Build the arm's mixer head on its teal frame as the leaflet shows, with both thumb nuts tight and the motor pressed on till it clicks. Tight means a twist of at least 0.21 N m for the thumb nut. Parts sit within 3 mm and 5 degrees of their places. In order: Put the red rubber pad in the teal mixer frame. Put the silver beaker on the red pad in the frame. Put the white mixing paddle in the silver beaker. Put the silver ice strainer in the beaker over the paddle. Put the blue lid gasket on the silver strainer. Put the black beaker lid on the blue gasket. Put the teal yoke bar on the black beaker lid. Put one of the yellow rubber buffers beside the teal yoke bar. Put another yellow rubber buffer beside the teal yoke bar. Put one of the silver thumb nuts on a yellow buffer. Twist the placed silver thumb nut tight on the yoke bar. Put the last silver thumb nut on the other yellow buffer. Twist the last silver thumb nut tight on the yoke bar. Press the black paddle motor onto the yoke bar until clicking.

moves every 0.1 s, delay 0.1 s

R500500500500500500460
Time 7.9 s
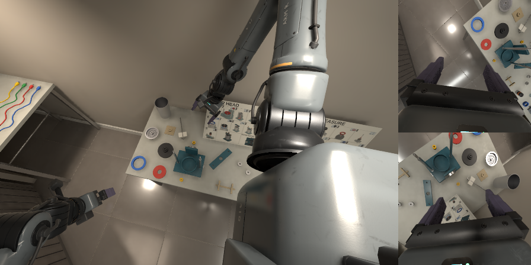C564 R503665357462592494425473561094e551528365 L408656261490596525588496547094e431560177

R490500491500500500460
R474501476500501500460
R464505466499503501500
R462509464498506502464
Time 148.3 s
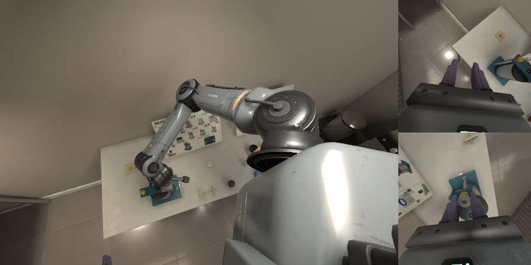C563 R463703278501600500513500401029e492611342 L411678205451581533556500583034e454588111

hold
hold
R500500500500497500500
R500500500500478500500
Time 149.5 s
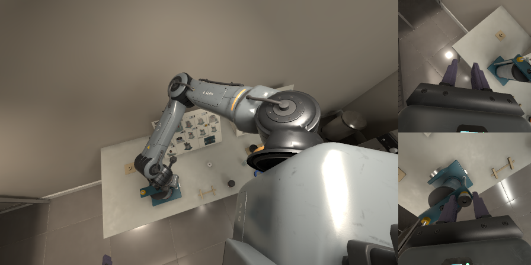C563 R463703278501600500600499497038e486603341 L411678205451581533556500583034e454588112

R501500500499449500500
R500500500499449500500e491488498
R500500500500449500500
R499500500500449500500
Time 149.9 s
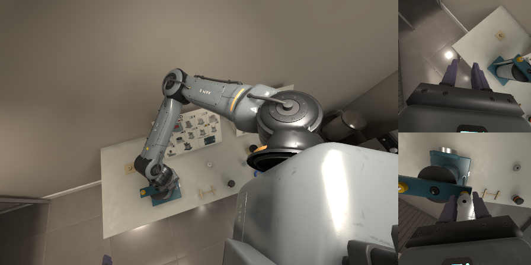C563 R463703278501600500573500568038e482598340 L411678205451581533556500583034e454588111

R500500500499449500500
R500500500499450500500e491486496
R500500500500450500500
R500500500500449500500
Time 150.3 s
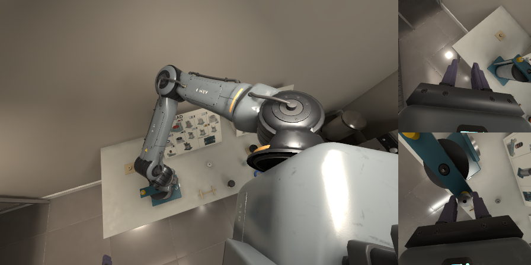C563 R463703278501600500504500600038e478593339 L411678205451581533556500583034e454588111

R500500500499449500500
R500499500499449500500
R500499500500449500500
R500500500500449500500e496495497
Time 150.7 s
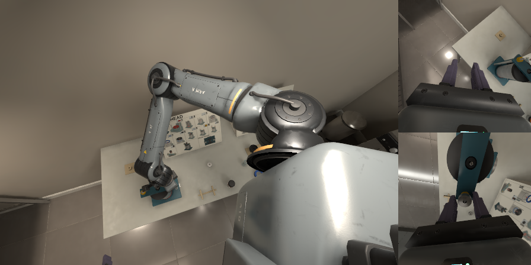C563 R463703278501600500432501573038e474588336 L411678205451581533556500583034e454589112

R500500500499449500500e502502502
R501500500499449500500e500499500
R500500500500453500500e501502501
R499500500500471500500
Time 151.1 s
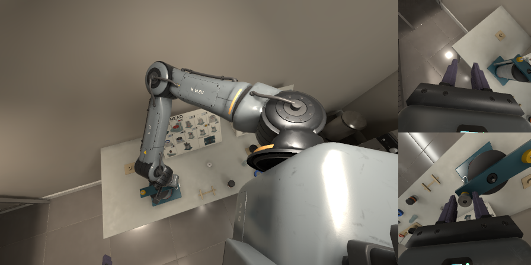C563 R463703278501600500400501504038e473587335 L411678205451581533556500583034e454588111

R501500501500490500500
hold
R500500500500500500462
hold
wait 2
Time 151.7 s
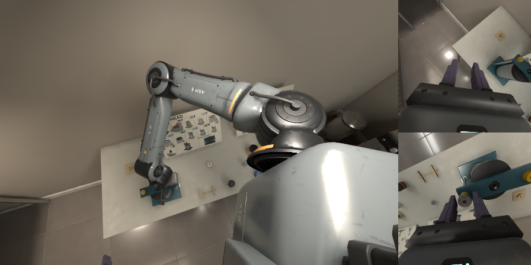C563 R463703278501600500401501486038e474587336 L411678205451581533556500583034e454588111

hold
hold
R500500500500504500500
R500500500500522500500
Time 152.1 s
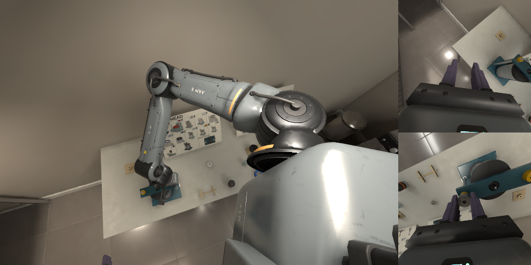C563 R463703278501600500401501487028e474587336 L411678205451581533556500583034e454588111

R500500500500541500500
R500500500500549500500
R500500500500551500500
R500500500501551500500
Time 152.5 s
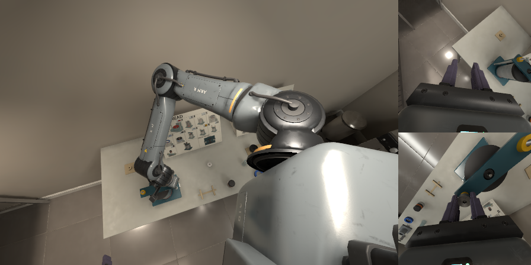C563 R463703278501600500408501538028e477591338 L411678205451581533556500583034e454588111

R500500500501551500500
R501500500500551500500
R501500500501551500500
R501500500501551499500
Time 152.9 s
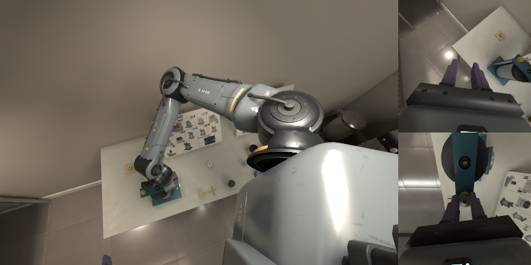C563 R463703278500600500462501592028e481597340 L411678205451581533556500583034e454588111

R501501500501551500500
R501501500501551500500e506509500
R501501499501551499500
R501501499501551499500
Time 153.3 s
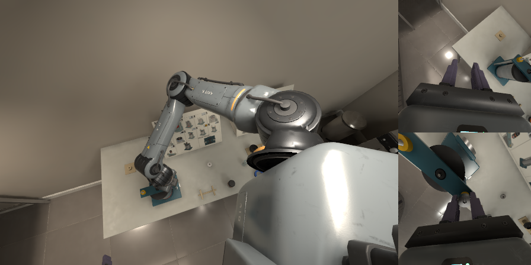C563 R463703278500600500539500592028e485602341 L411678205451581533556500583034e454588111

R501501499500551499500
R501501499500551499500
R501501499501551499500
R500501499501551499500e504508498
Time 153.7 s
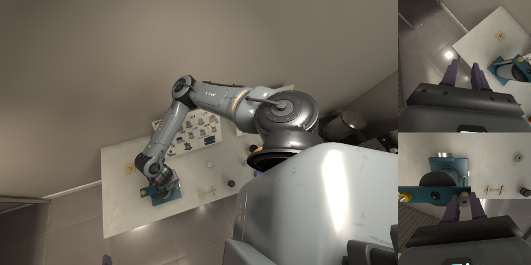C563 R463703278500600500592500538028e489607342 L411678205451581533556500583034e454589112

R500501499500551499500
R500501499500551500500e501503499
R500501499500551500500e498499499
R500501499500551499500e500501499
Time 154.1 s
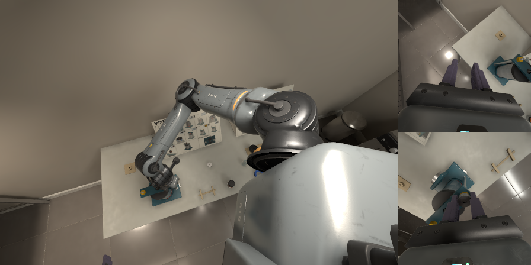C563 R463703278500600500592500462028e491610342 L411678205451581533556500583034e454589111

R500501499500551499500e498499499
R500501499500551500500
R500501499500547500500
R500501499500529500500
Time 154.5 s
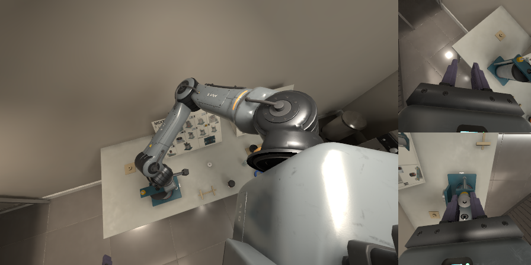C563 R463703278500600500538500408028e492610342 L411678205451581533556500583034e454589111

R500501500500510500500
hold
hold
R500501500500500499510
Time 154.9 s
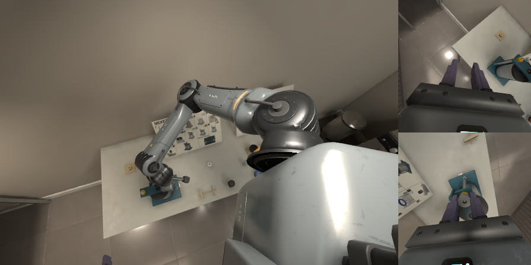C563 R463703278500600500513500401028e493612342 L411678205451581533556500583034e454588111

hold
hold
hold
hold
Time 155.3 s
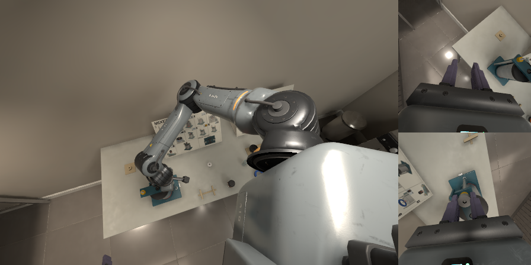C563 R463703278501600499512499401028e493612342 L411678205451581533556500583034e454588111

R500500499
R500500499500488500500e496495500
R500500500500467501500
R499499500500453501500
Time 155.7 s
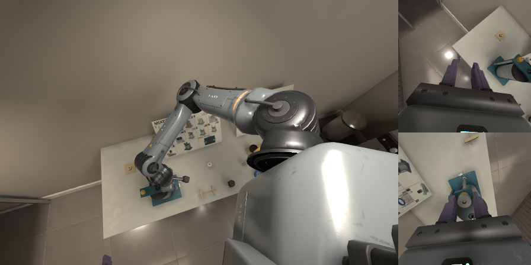C563 R463704278501600500520499402038e492611341 L411678205451581533556500583034e454588111

R500500500500449500500
R500500500499449500500e491489500
R500500500500449500500
R500499500500449500500
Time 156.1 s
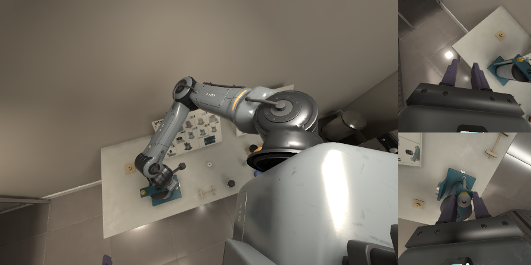C563 R463704278501600500581499442038e489607342 L411678205451581533556500583034e454589112

R500500500500449499500
R500500501500450500500
R500500500499449500500e491487499
R500500499499449500500
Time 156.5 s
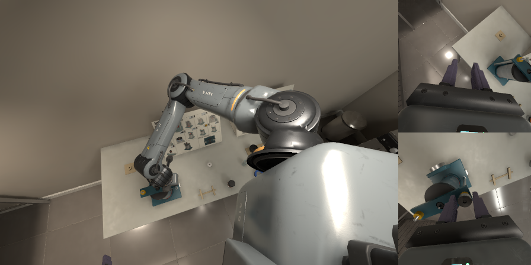C563 R463703278501600500599499516038e485603341 L411678205451581533556500583034e454588111

R499499500500449500500
R501500500500449500500
R500500500499449500500
R500500500499449500500e490486496
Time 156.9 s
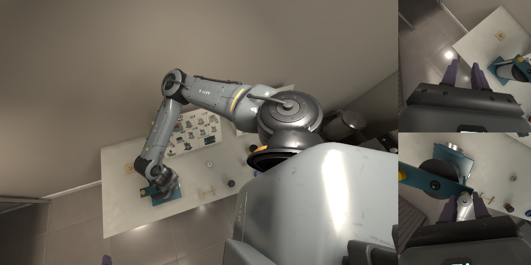C563 R463703278501600500558499581038e481598340 L411678205451581533556500583034e454588111

R500500500500449500500
R499500500500450500500
R500500500499450500500
R500499500499449500500
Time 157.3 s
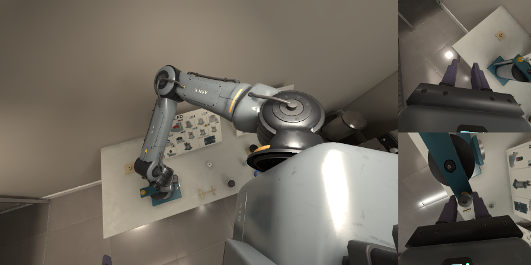C563 R463703278501600500484500599038e477592338 L411678205451581533556500583034e454588111

R500500500500449500500e489485492
R500500500500449500500e492489493
R500500500499449500500e497494498
R501500500499449500500e502502502
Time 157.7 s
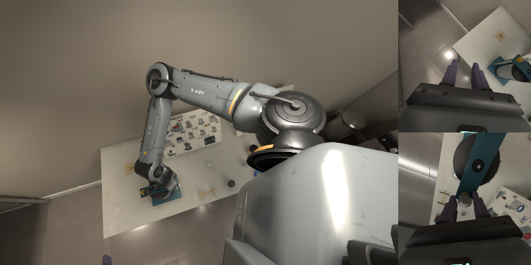C563 R463703278501600500419500558038e473587335 L410678205451581533556500583034e454588112

R500500500500449500500
R500500500500461500500e497496497
R499499500500482500500
hold
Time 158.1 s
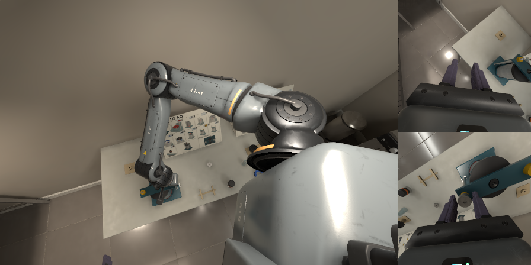C563 R463703278500600500400500491038e473586335 L410678205451581533556500583034e454588111

hold
R500500499500500500462
hold
hold
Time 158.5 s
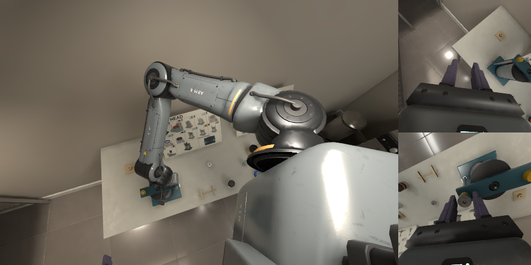C563 R463704278501600500401501487038e473586334 L411678205451581533556500583034e454589112

hold
hold
hold
R500500500500512500500
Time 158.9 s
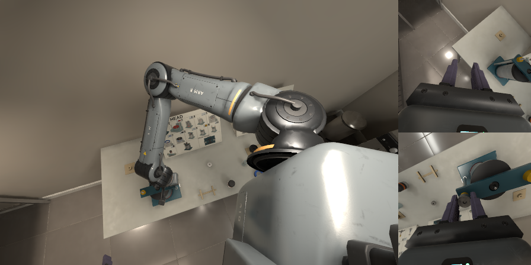C563 R463704278501600500401501487029e473586334 L411678205451581533556500583034e454589112

R500500500500532500500
R500500500500546500500
R500500500500551500500
R501500500500551500500
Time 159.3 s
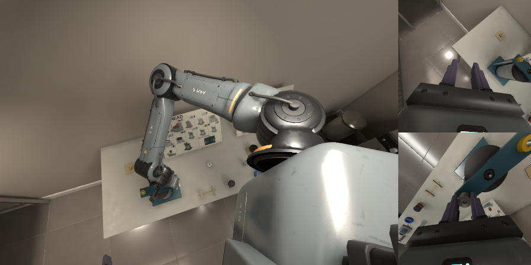C563 R463704278501600500408501539029e475590337 L411678205451581533556500583034e454589112

R501500500500551500500
R501500500501551500500e508511504
R501500500501551500500
R501500500501551500500
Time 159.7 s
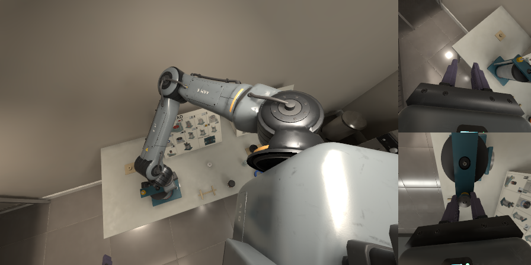C563 R463704278501600500462500593029e480595339 L410678205451581533556500583034e454589112

R501500500501550500500
R501501500501551499500e506510502
R501501499500551499500
R501501499501551500500
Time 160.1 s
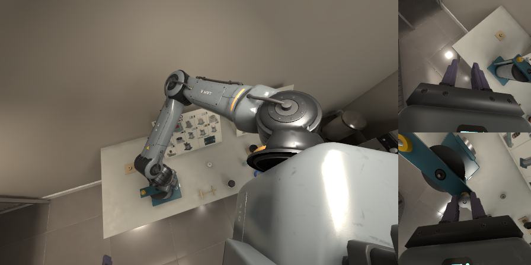C563 R463704278501600500539500592029e484600341 L411678205451581533556500583034e454589111

R501501499501551500500
R501501499500551499500
R501501499500551499500e506509499
R501501499500551499500
